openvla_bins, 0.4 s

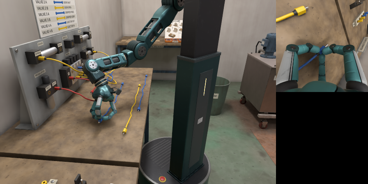R -163 123 826, -6 96 -28, -91 -17 -39, 11, tips 0 -16 136, 9 5 133, -14 8 136. Base. Camera 1290, -2 -91 -42

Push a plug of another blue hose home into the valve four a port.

126 123 127 126 129 130 0 128 128 128 128 128 128 128 128 128 128 128 128
